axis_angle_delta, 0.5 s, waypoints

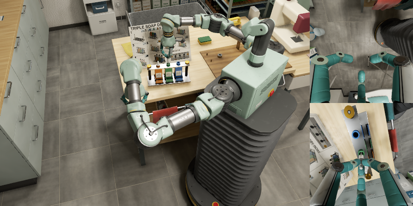R 597 -27 201, 1 0 -100, -14 99 0, 6, tips 0 -11 146, 9 5 146, -10 6 147. L 321 460 314, 0 0 -100, 0 -100 0, 44, tips 0 30 132, 26 -15 133, -26 -15 133. Base. Camera -355 928 1231, 51 -44 -74, -69 -73 -4

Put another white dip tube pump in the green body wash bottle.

right position: 0.0 0.0 -1.0; gripper: 0.3; thumb: 0.0 1.5 -0.8; index: -2.0 -1.1 -1.3; middle: 2.0 -1.2 -1.4
left position: 0.0 0.0 0.0; rotation: 0.02 0.99 0.15 0.1; gripper: 4.4; thumb: 0.0 0.0 0.0; index: 0.0 0.0 0.0; middle: 0.0 0.0 0.0
base: 0.0 0.0 0.0
